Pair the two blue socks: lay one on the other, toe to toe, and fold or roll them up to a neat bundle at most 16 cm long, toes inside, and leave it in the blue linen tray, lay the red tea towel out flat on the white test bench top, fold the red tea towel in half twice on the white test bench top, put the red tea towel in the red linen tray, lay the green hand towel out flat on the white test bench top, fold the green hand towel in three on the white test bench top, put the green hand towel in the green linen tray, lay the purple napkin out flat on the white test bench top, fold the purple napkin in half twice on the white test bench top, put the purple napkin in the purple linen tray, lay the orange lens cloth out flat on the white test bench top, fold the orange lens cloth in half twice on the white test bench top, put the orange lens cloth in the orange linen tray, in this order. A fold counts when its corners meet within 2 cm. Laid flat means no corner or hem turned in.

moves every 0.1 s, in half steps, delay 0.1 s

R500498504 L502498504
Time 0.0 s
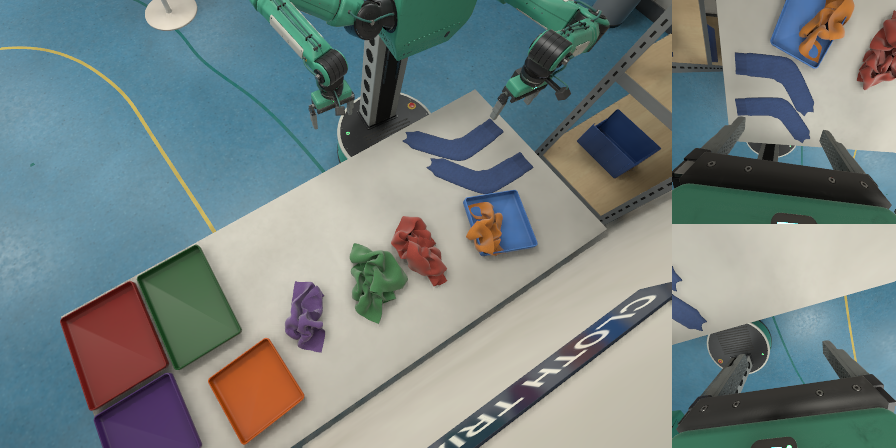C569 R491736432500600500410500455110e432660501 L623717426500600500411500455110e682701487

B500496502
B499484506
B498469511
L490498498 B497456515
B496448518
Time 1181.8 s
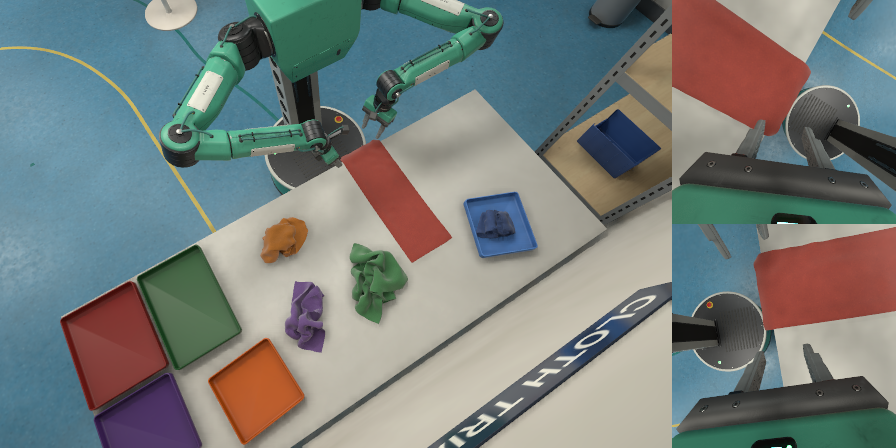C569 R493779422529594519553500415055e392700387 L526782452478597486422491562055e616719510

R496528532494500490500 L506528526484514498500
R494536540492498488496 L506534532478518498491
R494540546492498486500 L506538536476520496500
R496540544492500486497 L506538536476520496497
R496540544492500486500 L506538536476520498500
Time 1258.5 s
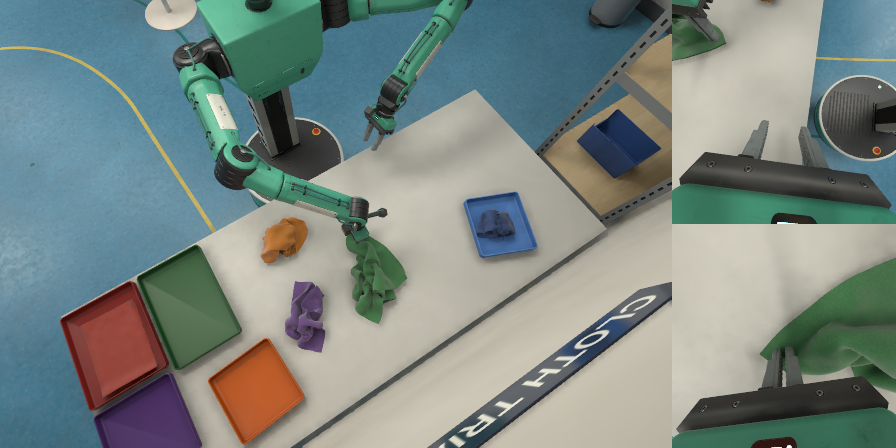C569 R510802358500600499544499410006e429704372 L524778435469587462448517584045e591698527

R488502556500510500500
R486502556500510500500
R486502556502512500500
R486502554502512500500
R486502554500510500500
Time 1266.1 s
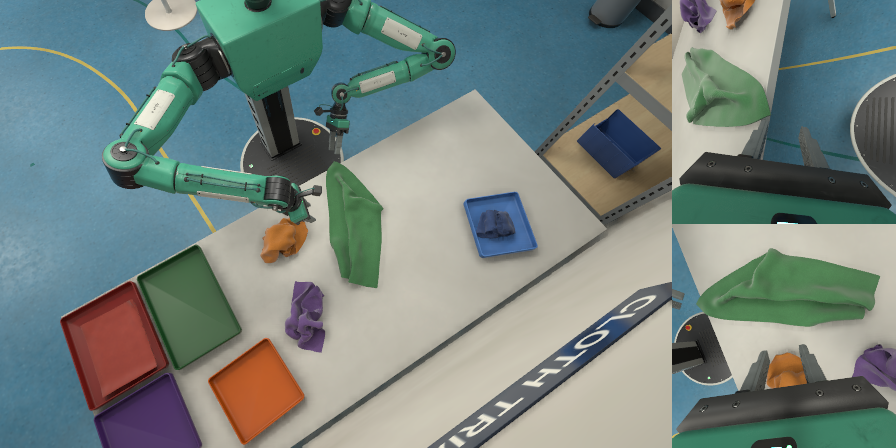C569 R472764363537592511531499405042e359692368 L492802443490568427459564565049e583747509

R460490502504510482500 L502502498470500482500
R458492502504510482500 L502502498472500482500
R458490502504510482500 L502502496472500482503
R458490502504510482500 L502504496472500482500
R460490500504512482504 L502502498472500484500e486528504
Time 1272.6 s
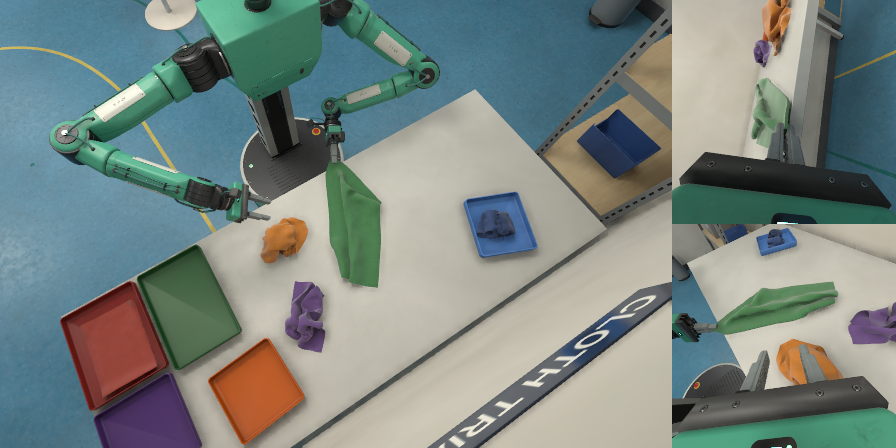C569 R442758362576565503504501400044e314708393 L493801428504529404483595528003e576760504

L528476452522500514500e526436478
L540466434520498514500e526428478
L546462424518496512500e524428476
L528472456526498516500e520432478
L522464472528496514500
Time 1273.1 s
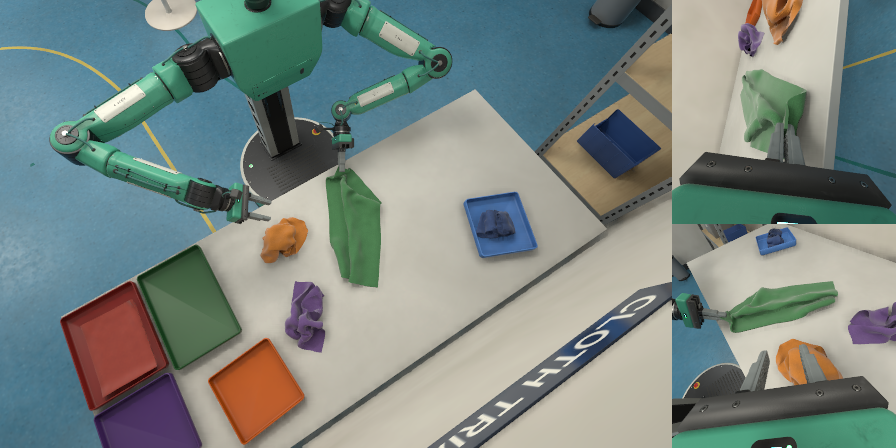C569 R442759362576565504504501400044e314708393 L500794415499550413470583548003e583742499

L518460478528494512500
L516460480530494512500
L516462478530494514500
L516464478530494514500
L516462480528494512500
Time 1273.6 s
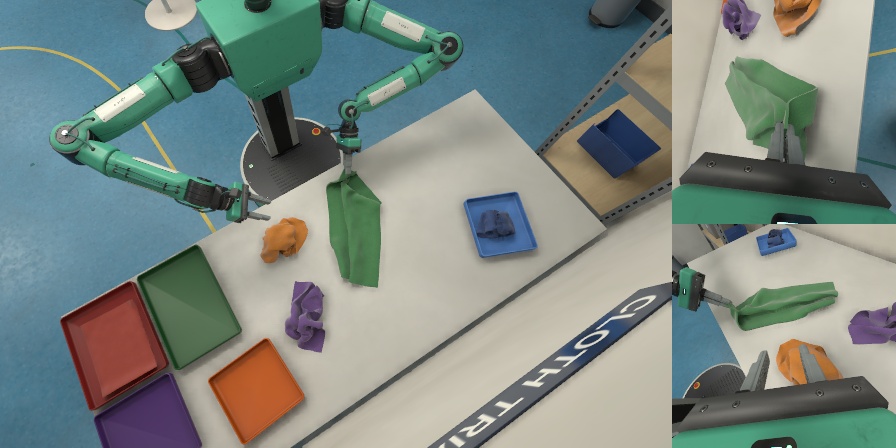C569 R442758362576565503504501400044e314708393 L504785410497569428460565564003e585727494

L516460482528494512500e500426482
Re502496498 L518458482530494512500e496426484
Re504492496 L516456482530494514500e494434486
L514448482526492512500e492442486
L514444484520488508500e490450484
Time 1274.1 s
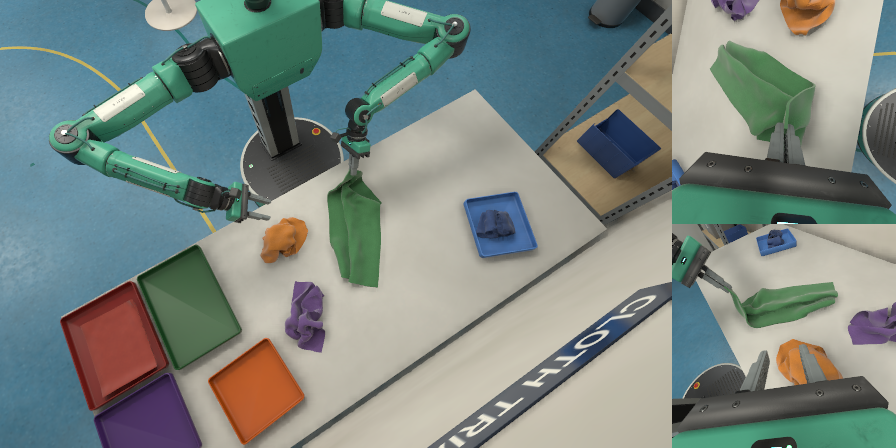C569 R442758362576565503504501400044e314708393 L509774404492585447449542575003e584709490

L514436488516484504500
L514430490514480500500
L512426492512480500500
L512422492512480500500
L512422494512480500500e482448488
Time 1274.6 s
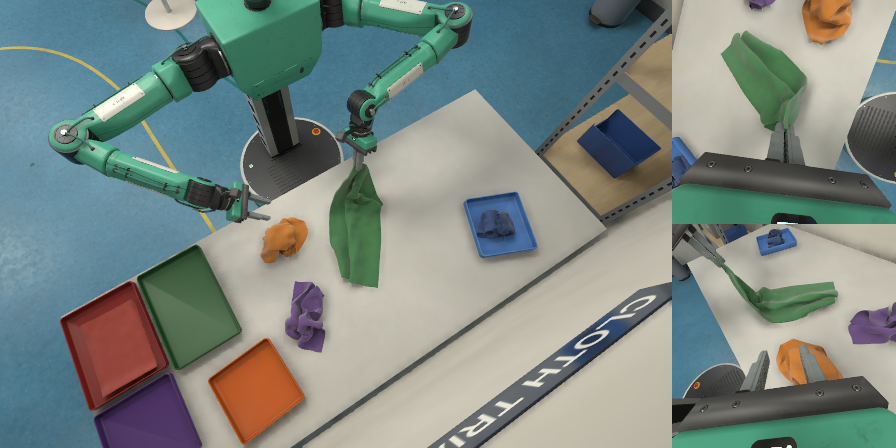C569 R442758362576565503504501400044e314707393 L512756400497591458437531571003e582696486

L512420494512478498500
L514418492512478498500
L514420490512480500500
L514422490510480500500
L514420492510478498500e474454486
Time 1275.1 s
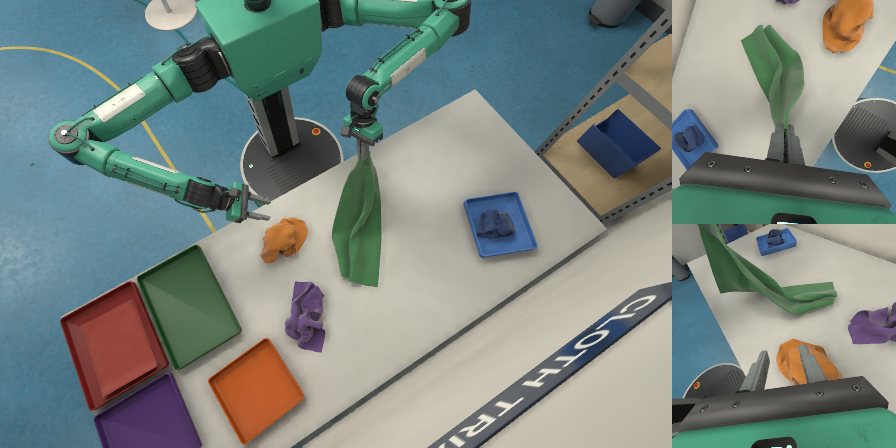C569 R442758362576565503504501400044e314708393 L516735397505595469425524561003e577683483

L514420494512478498500e472452486
L512420494512478500500e472456486
L512420494510478500500e470458484
L512418496510478498500
L512418498508476498500
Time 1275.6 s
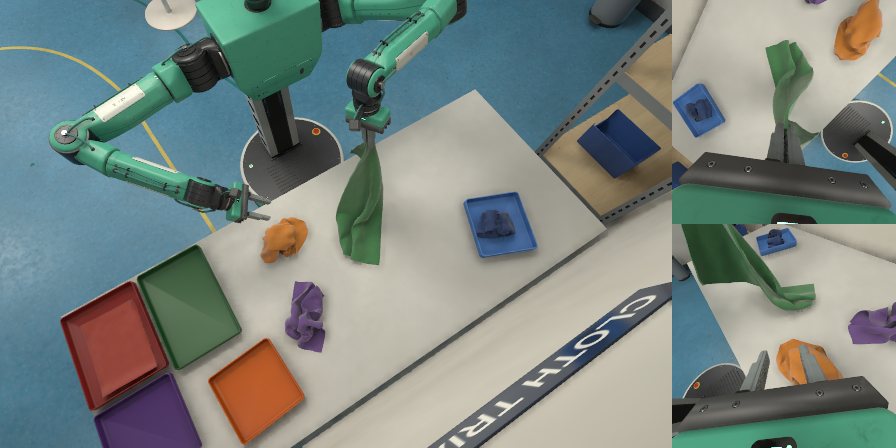C569 R442758362576565503504501400044e314708393 L519712395511598482413518546003e568668479

L510418500504474498500
L510416502504472498500e466456494
L510416502504472498500e462454492
L510416502504472496500e462458492
L508420504504472496500e460460492
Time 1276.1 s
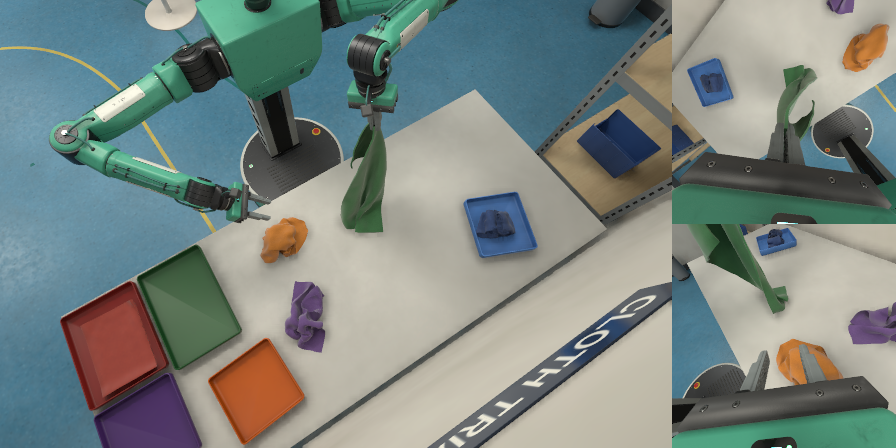C569 R442758362576565503504501400044e314708393 L521692394516598489405518526003e561659478

L508420504504472498500e450446500
L510418504504472498500e440434506
L510416504504472496500e432432508
L510420506502474496500e430440504
L510434504502478498500e438454502
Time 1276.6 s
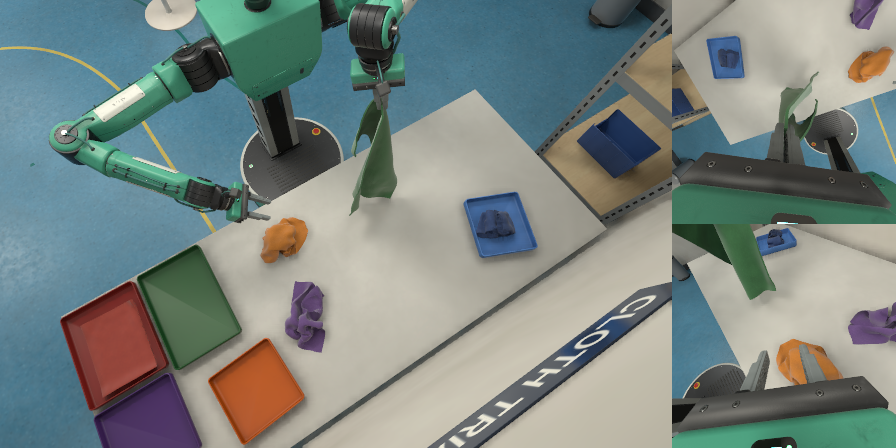C569 R442758362576565503504501400044e314708393 L524669394520598498402520500003e543641480

L508452504502484498500e450468498
L506474504e470484496
hold
hold
L500500504500498500500
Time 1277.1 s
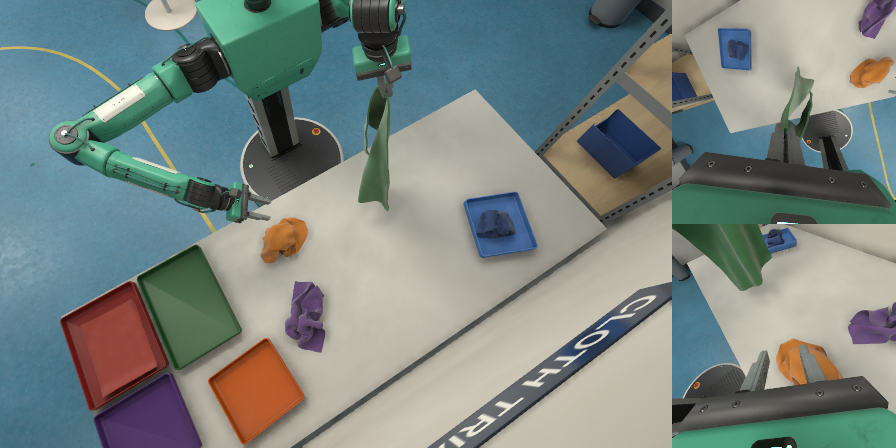C569 R442758362576565503504501400044e314708393 L525662394521598501402521494003e537636480

hold
hold
hold
hold
hold
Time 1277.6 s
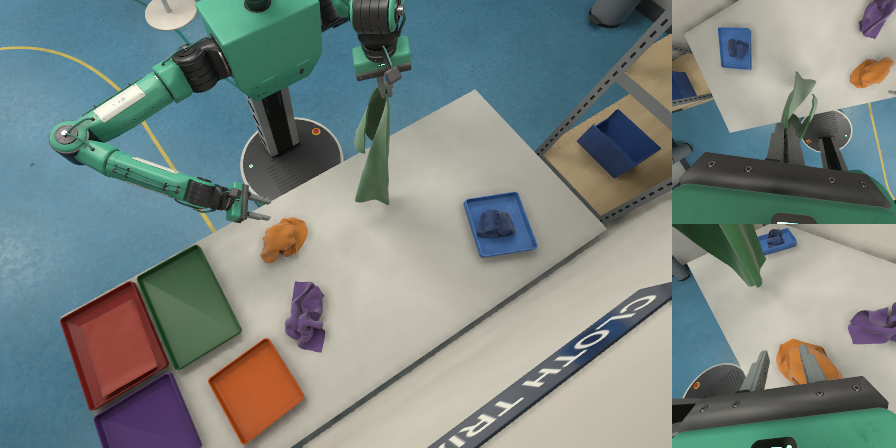C569 R442758362576565503504501400044e314708393 L525662394521598501402521493003e537636480

hold
hold
hold
hold
hold
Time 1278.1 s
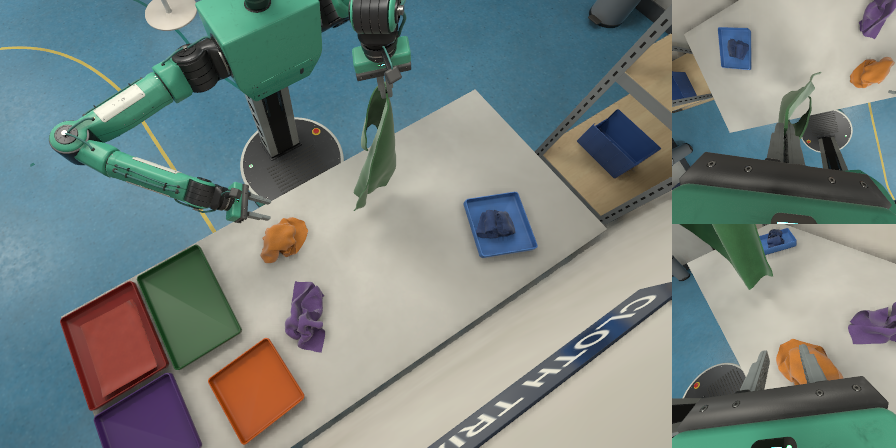C569 R442758362576565503504501400044e314708393 L525662394521598501402521493003e537636480

hold
hold
hold
hold
hold
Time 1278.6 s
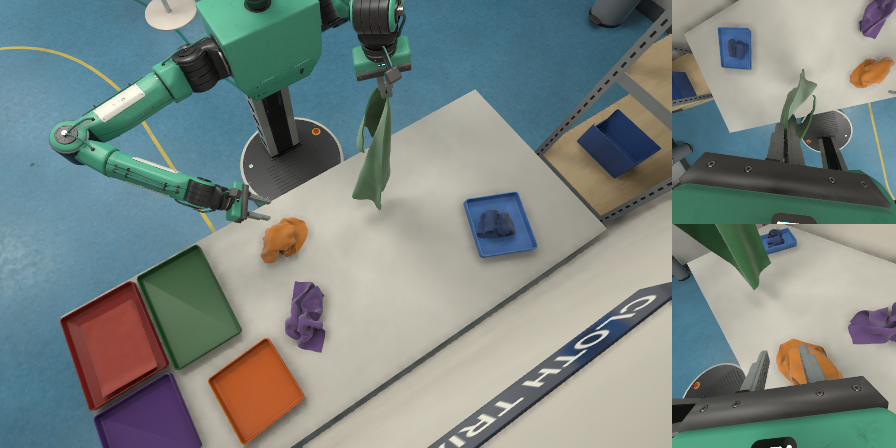C569 R442758362576565503504501400044e314708393 L525662394521598501402521493003e537636480

hold
hold
hold
hold
hold
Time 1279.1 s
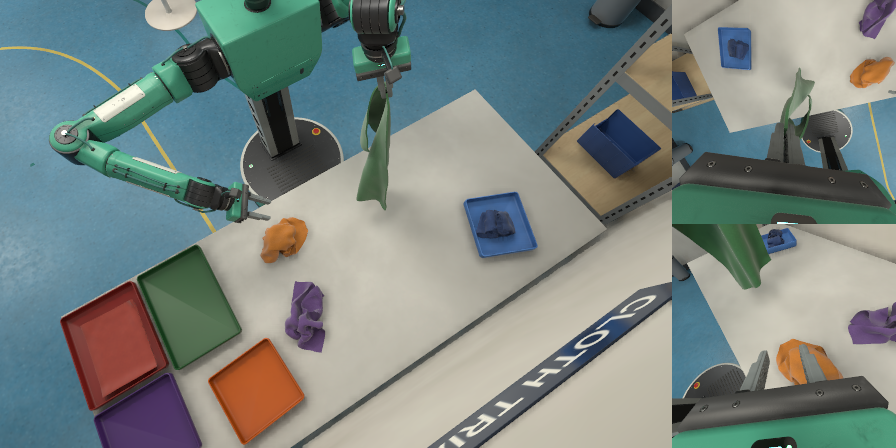C569 R442758362576565503504501400044e314708393 L525662394521598501402521493003e537636480

hold
hold
hold
hold
hold
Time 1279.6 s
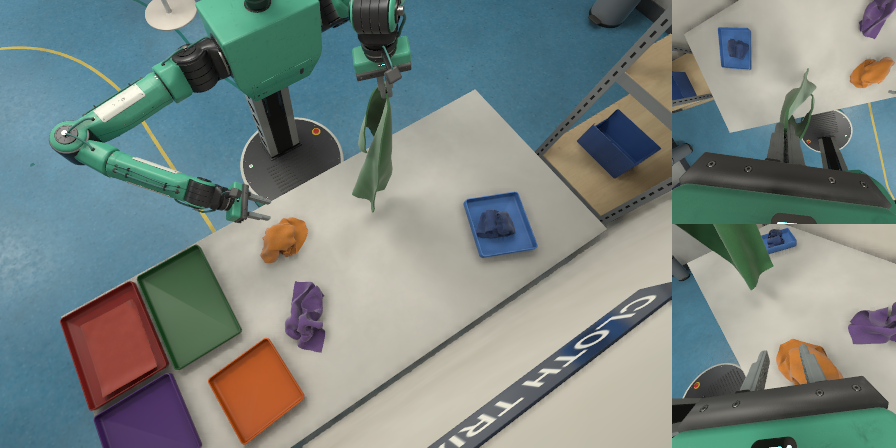C569 R442758362576565503504501400044e314708393 L525662394521598501402521493003e537636480

hold
hold
hold
hold
hold
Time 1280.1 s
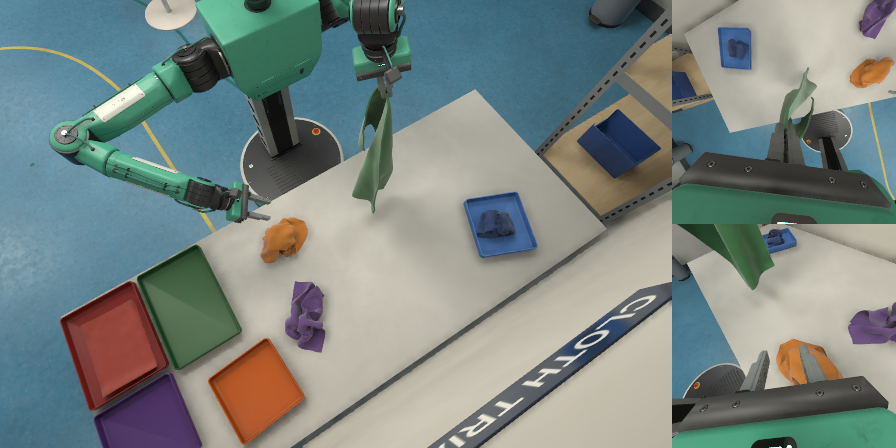C569 R442758362576565503504501400044e314708393 L525662394521598501402521493003e537636480

hold
hold
hold
hold
hold
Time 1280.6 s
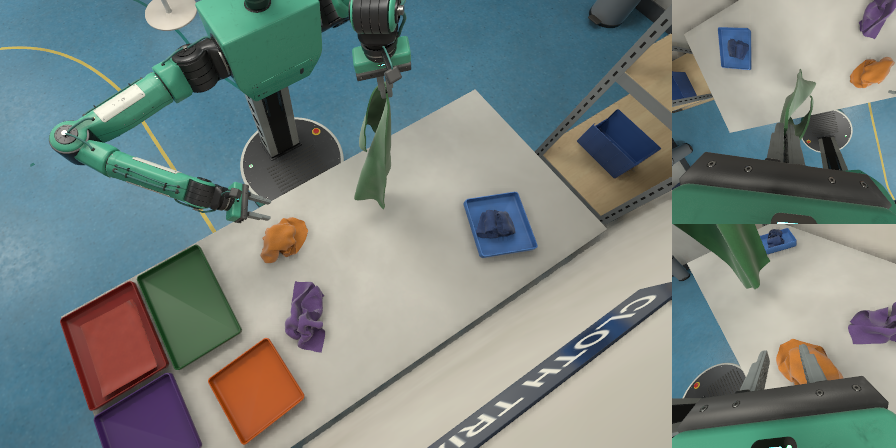C569 R442758362576565503504501400044e314708393 L525662394521598501402521493003e537636480

hold
hold
hold
hold
hold
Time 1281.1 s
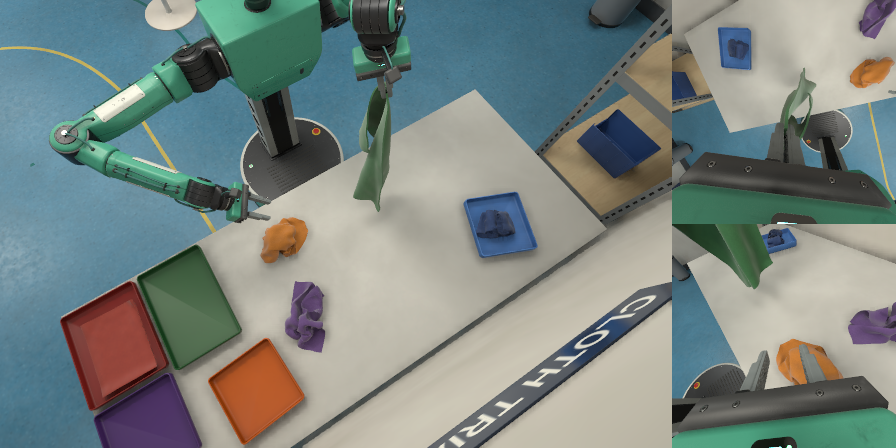C569 R442758362576565503504501400044e314708393 L525662394521598501402521493003e537636480

hold
hold
hold
hold
hold
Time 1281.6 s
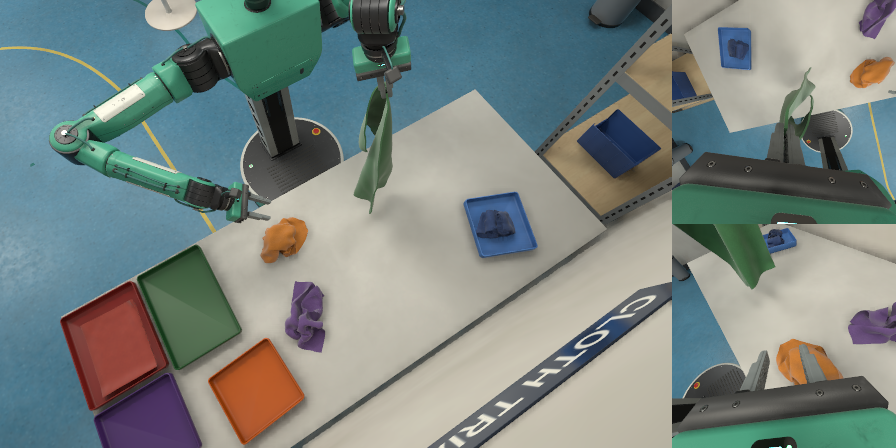C569 R442758362576565503504501400044e314708393 L525662394521598501402521493003e537636480

hold
hold
hold
hold
hold
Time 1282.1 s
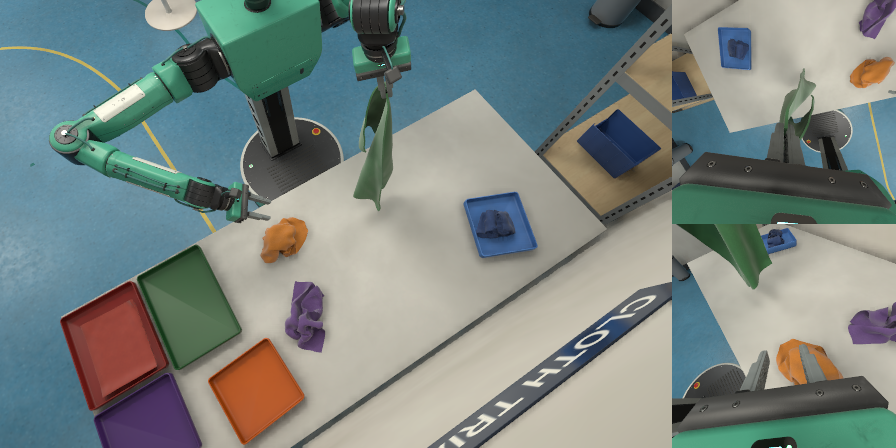C569 R442758362576565503504501400044e314708393 L525662394521598501402521493003e537636480

hold
hold
hold
hold
hold
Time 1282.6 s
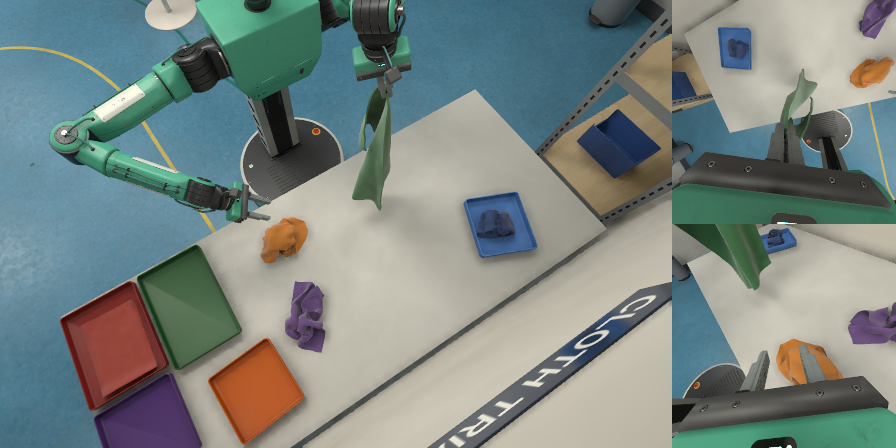C569 R442758362576565503504501400044e314708393 L525662394521598501402521493003e537636480

hold
hold
hold
hold
hold
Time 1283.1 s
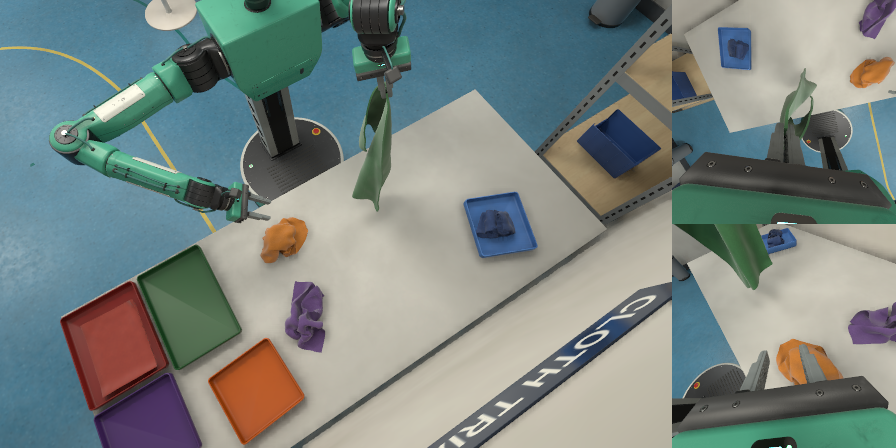C569 R442758362576565503504501400044e314708393 L525662394521598501402521493003e537636480

hold
hold
hold
hold
hold
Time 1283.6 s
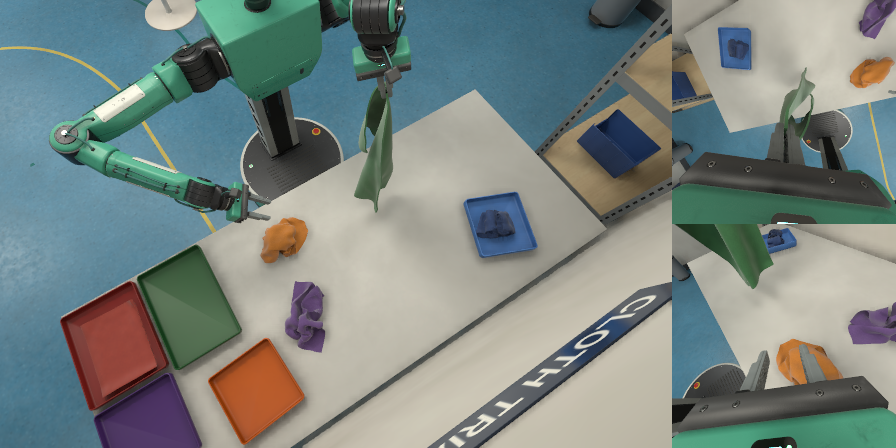C569 R442758362576565503504501400044e314708393 L525662394521598501402521493003e537636480

hold
hold
hold
hold
hold
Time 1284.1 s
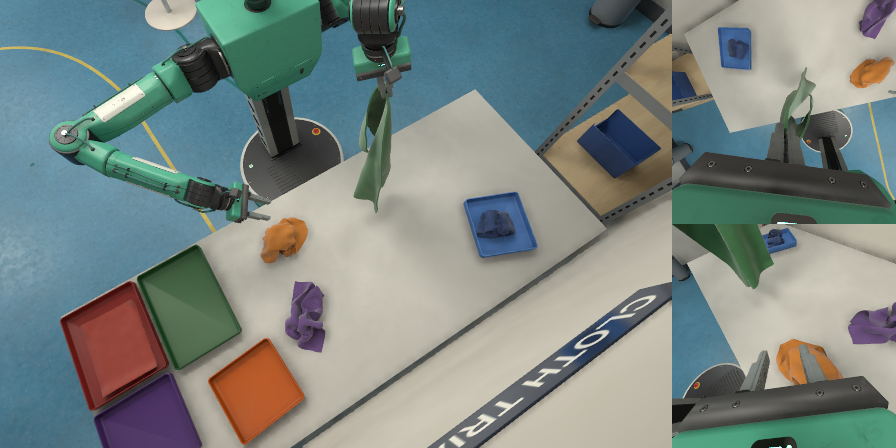C569 R442758362576565503504501400044e314708393 L525662394521598501402521493003e537636480

hold
hold
hold
hold
hold
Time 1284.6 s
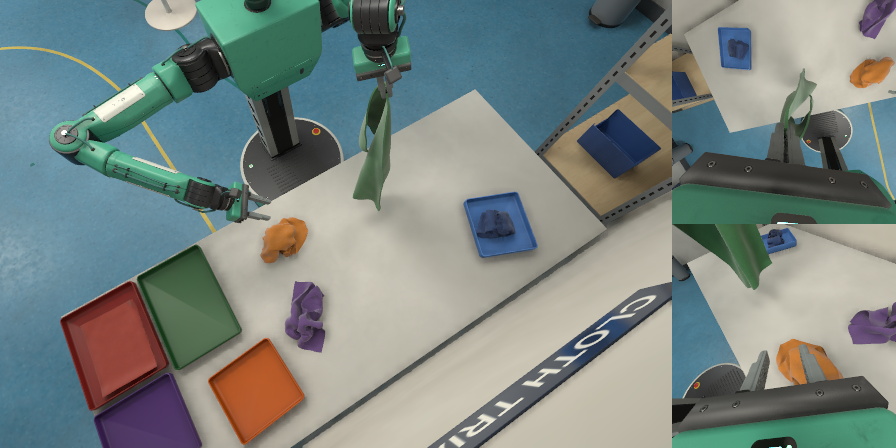C569 R442758362576565503504501400044e314708393 L525662394521598501402521493003e537636480

hold
hold
hold
hold
hold
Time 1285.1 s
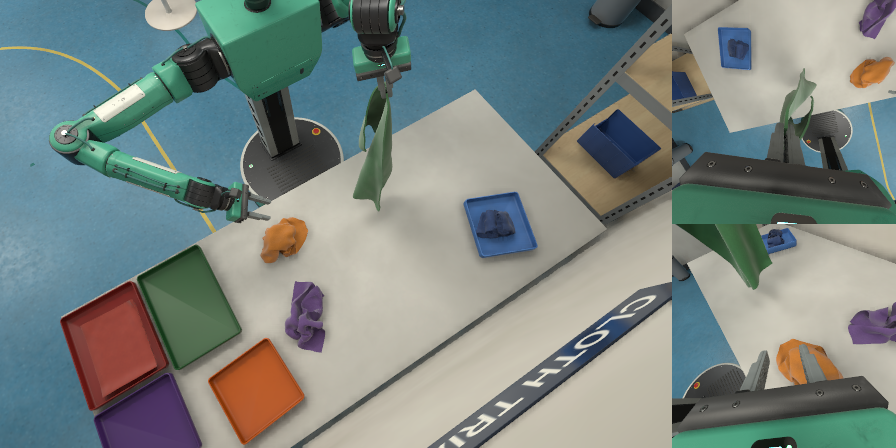C569 R442758362576565503504501400044e314708393 L525662394521598501402521493003e537636480

hold
hold
hold
hold
hold
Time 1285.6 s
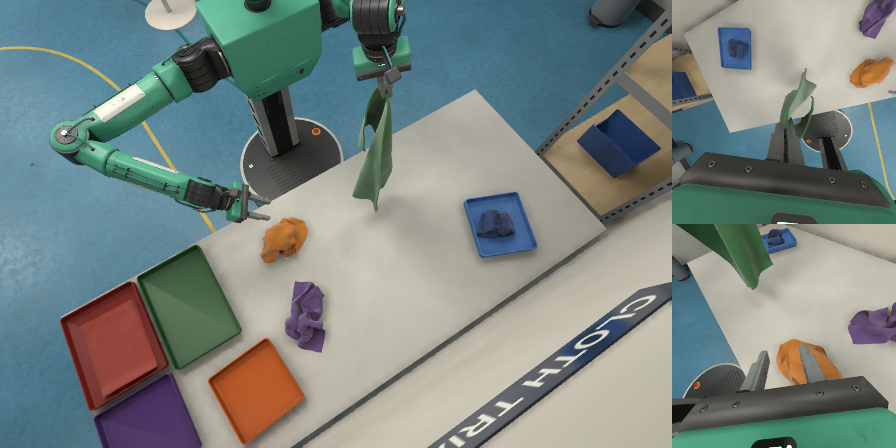C569 R442758362576565503504501400044e314708393 L525662394521598501402521493003e537636480

hold
hold
hold
hold
hold
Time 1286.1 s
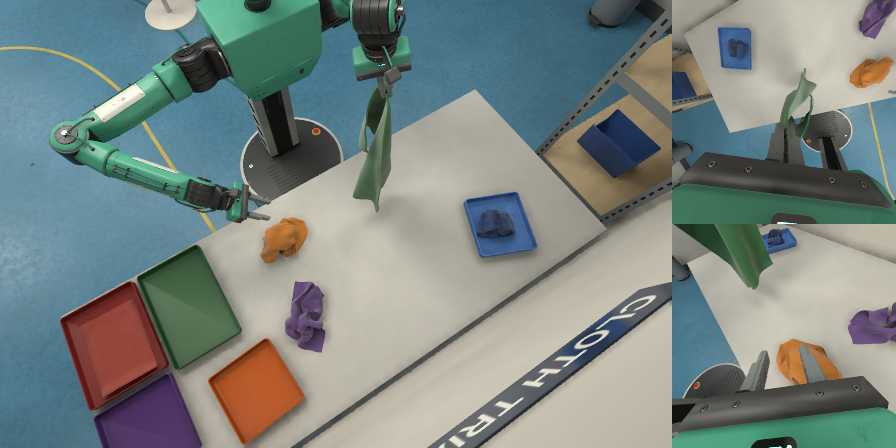C569 R442758362576565503504501400044e314708393 L525662394521598501402521493003e537636480

hold
hold
hold
R512486498500494496503
R526472492502488494500
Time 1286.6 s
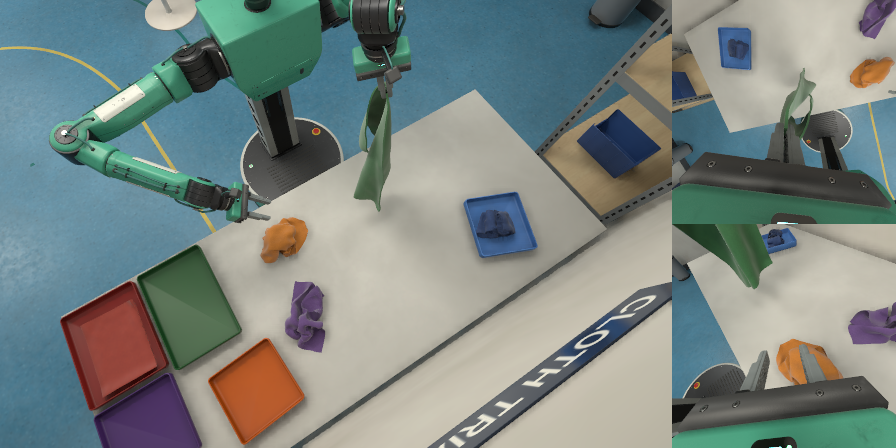C569 R443757362577564505506501400047e314708393 L525662394521598501402521493003e537636480

R542460486502482494494
R552452482502476494493
R558446480502474492500
R558444482502474490500
R556444482502474490500e566486454
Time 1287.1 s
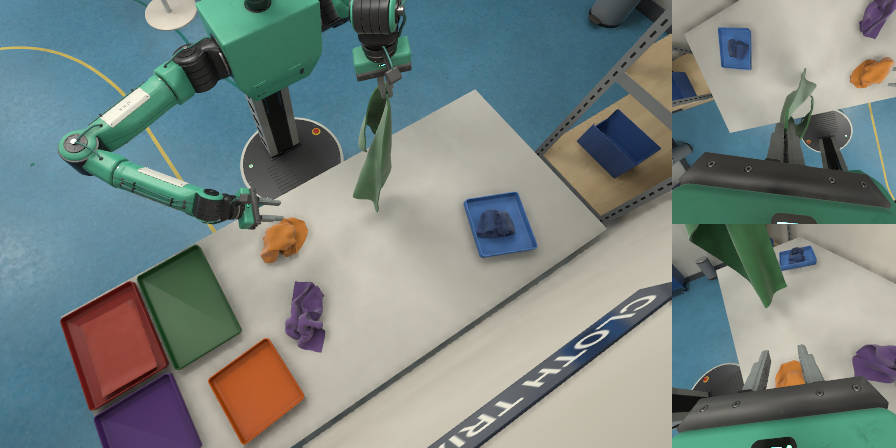C569 R456745357578558523526502404040e328705382 L525663394521598501402521493003e537636480

R556444482502474490497e574486454
R558444484502474490507
R558448488502474492500 L502498504
R558450494504474492500e578510462
R556454502504472492500e582526464
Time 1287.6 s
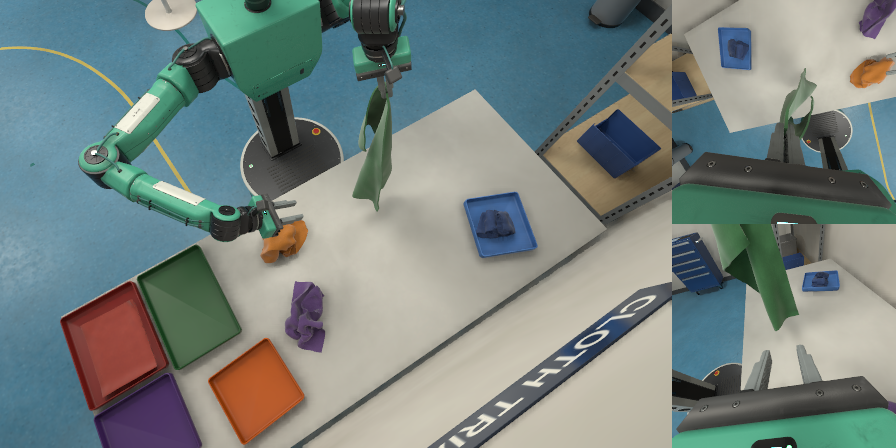C569 R470732352575552541548501412037e343703373 L525662394521598501402521493003e537636480

R554458512506472492500e582536468
R556462520508472492503e584540472
R554468526508472492500e588542476 Le500498494
R554472532508472492494e592546480 Le500500492
R554472534510472492500e596546486
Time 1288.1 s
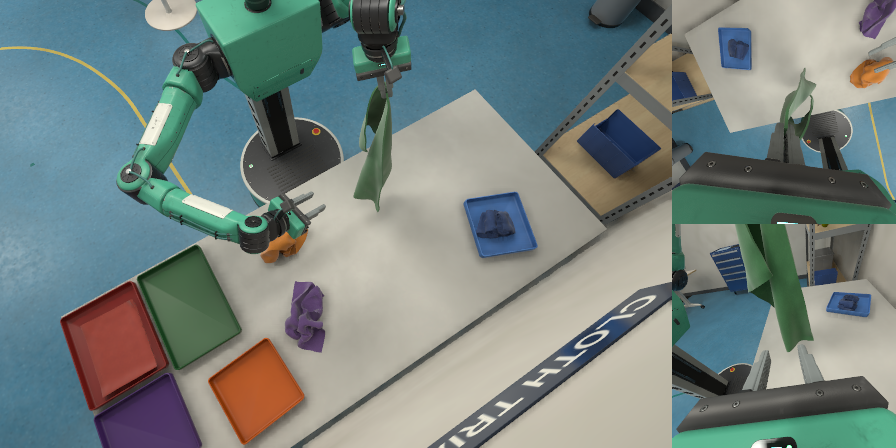C569 R486722357563543565571502430034e369713364 L525662394521598501402521493003e537636480

R554472534510472494500e604542490
R556472534508472494500e610538496
R556472536508472494500e608526502
R556470536510472492500e606506506
R554470534510472492503
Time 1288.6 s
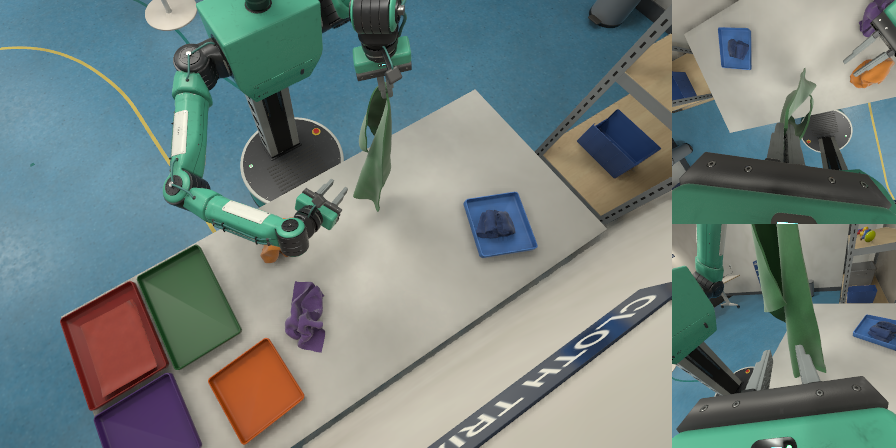C569 R500715365546533583587503451034e396721363 L525662394521598501402521493003e536636480

R554468534508472492500
R552472534508472494495
R542476530508478496500
R530482522506484496500
R514490512
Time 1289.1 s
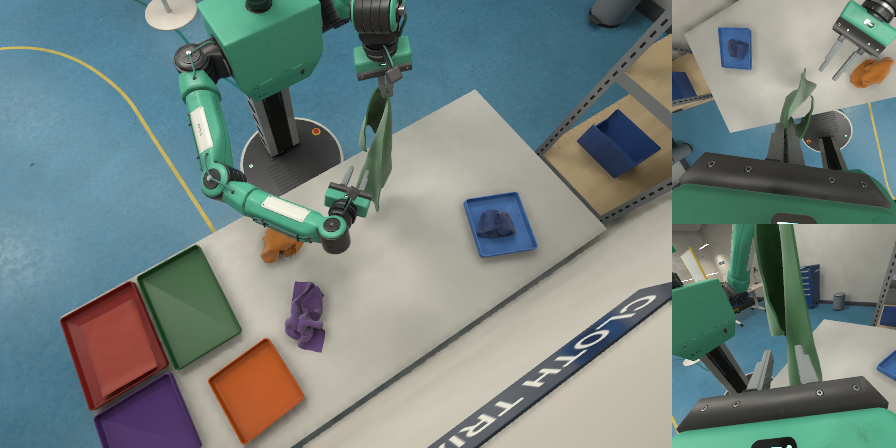C569 R512709372528524593596501470032e417718367 L525662394521598501402521493003e536636480

hold
hold
R498498504
R500498504
hold
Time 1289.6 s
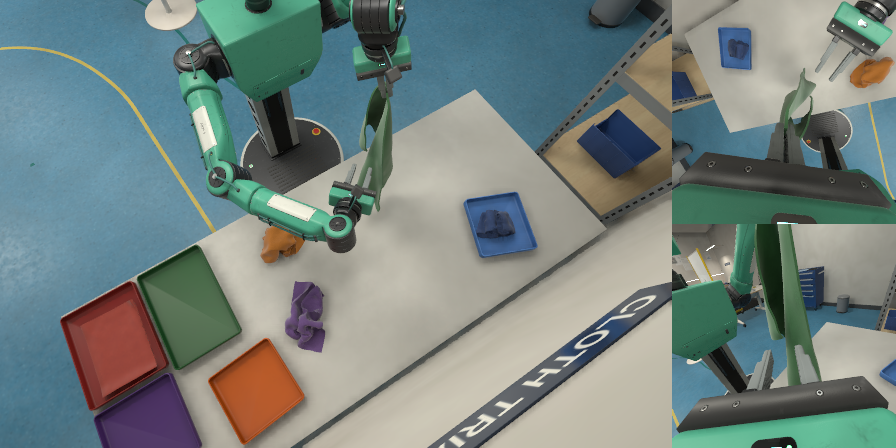C569 R513708373527524593596501472032e421717369 L525662394521598501402521493003e536636480

hold
hold
hold
hold
R498498502
hold
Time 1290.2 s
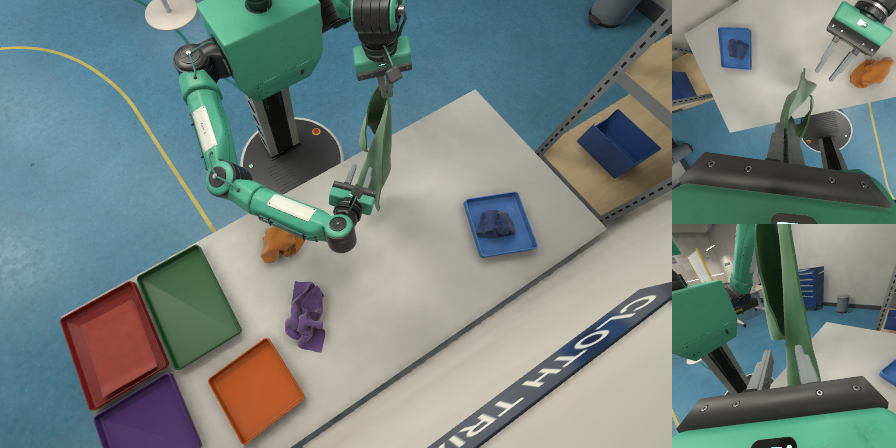C569 R513708373527524593596501472032e421717369 L525662394521598501402521493003e536636480

hold
hold
R498498504
hold
hold
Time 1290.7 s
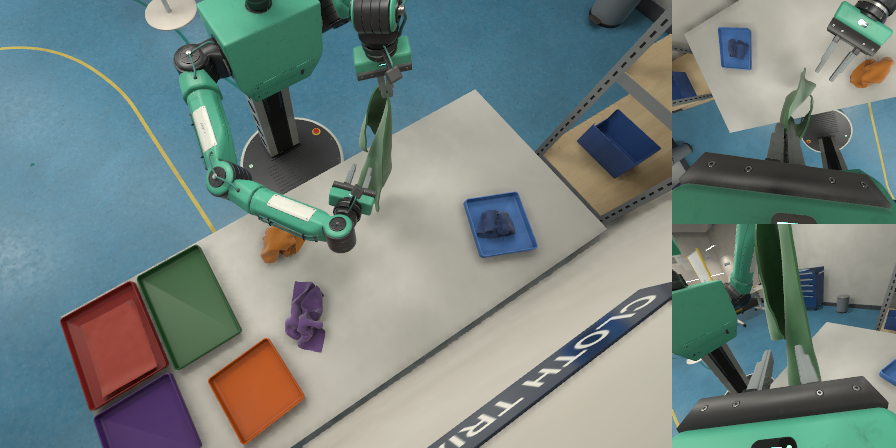C569 R513708372527524593596501472032e420717369 L525662394521598501402521493003e536636480

hold
R498500512
R498502522
R498504532e490506496
R500506538
R500508542
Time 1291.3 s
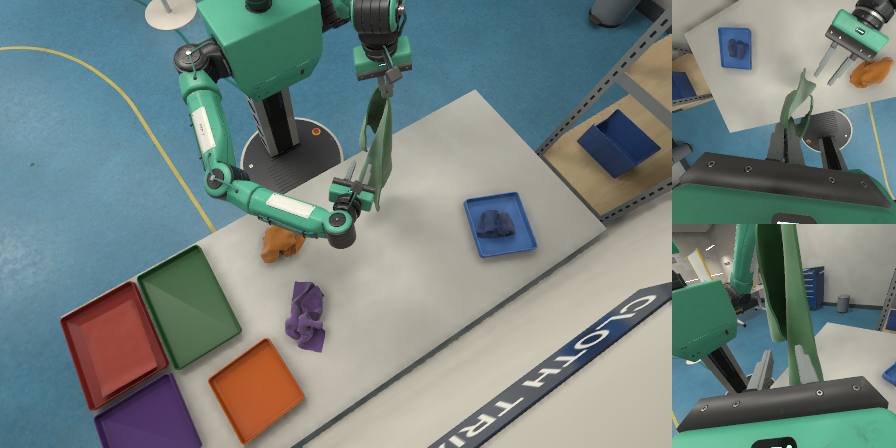C569 R513709377527524593596501472032e417719368 L525662394521598501402521493003e537636480

R502508544e496528502
R504506542e502532504
R506508544e504528504
R506510544
R508508540
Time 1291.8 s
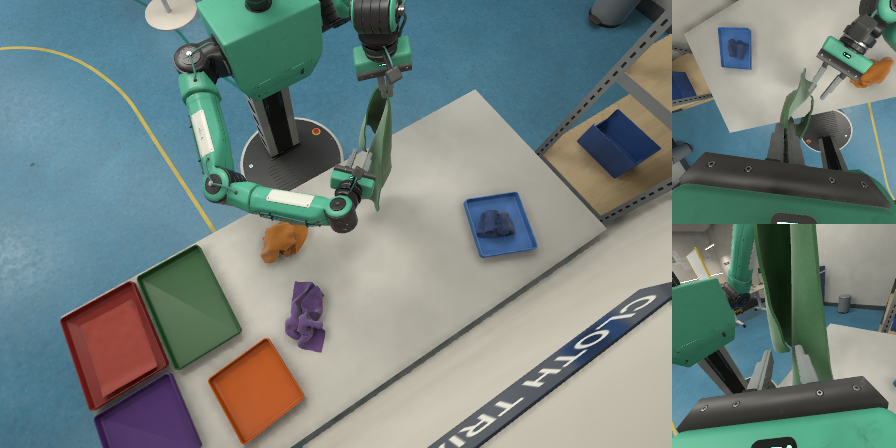C569 R514712388527524593596501472032e415726368 L525662394521598501402521493003e537636480

R506506534
R504504526
R502502514
hold
hold
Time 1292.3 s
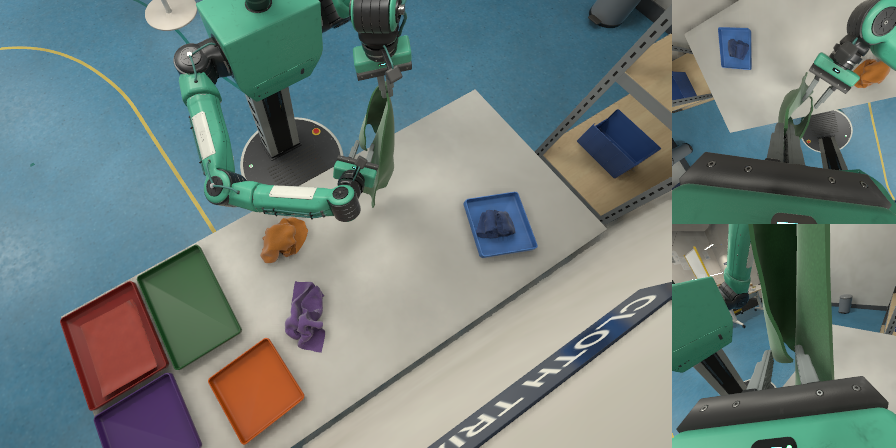C569 R516714394527524593596501472032e415728368 L525662394521598501402521493003e537636480

hold
hold
hold
hold
hold
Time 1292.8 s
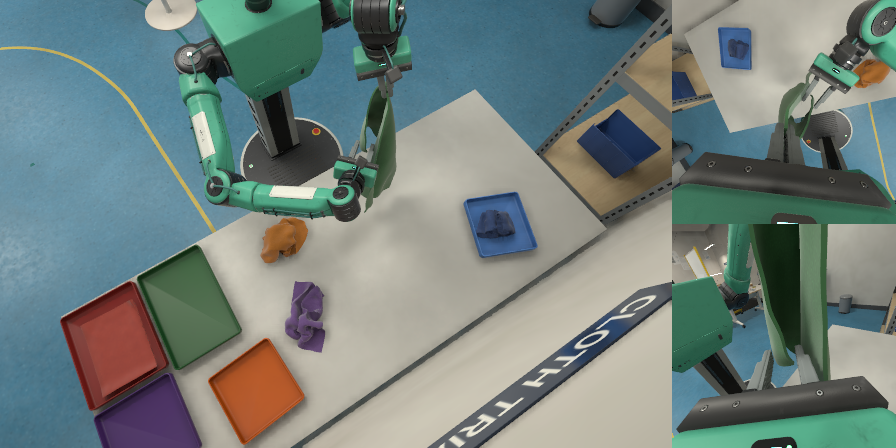C569 R516714394527524593596501472032e415728368 L525662394521598501402521493003e537636480

hold
hold
R498498502500500500492
R498500502500500500490
R498498504500500500490
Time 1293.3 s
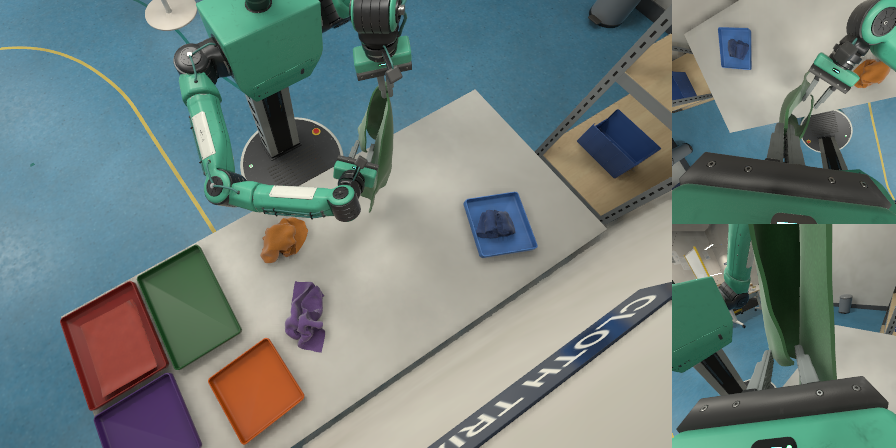C569 R516714394527524593596501472031e415728368 L525662394521598501402521493003e537636480

R500496504500500500490
R500496502500500500490
R500500502498500500494
R498498502498500500494
R498496504
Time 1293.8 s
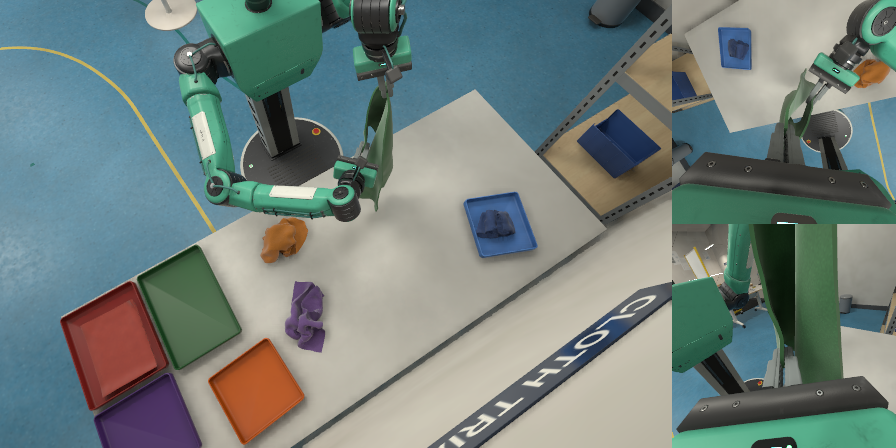C569 R516714394527524593596501472005e415728368 L525662394521598501402521493003e537636480

hold
R498500502
R500498502
R500496502
hold
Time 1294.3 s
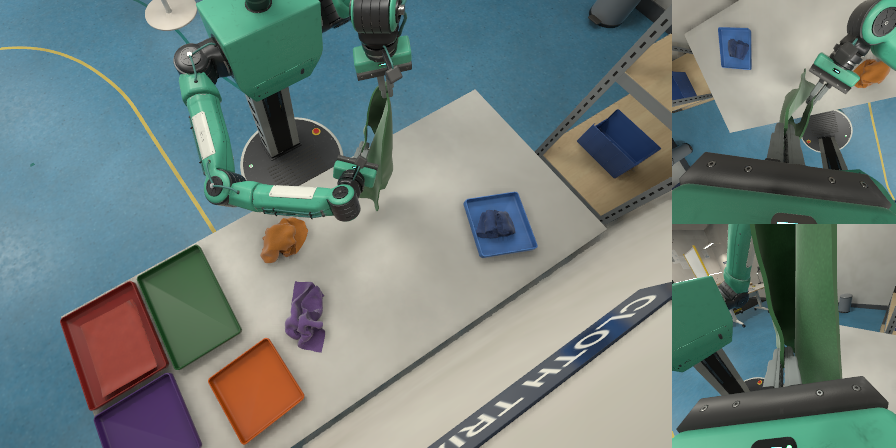C569 R516713394527524593596501472004e415728368 L525662394521598501402521493003e537636480

R498500502
hold
hold
hold
hold
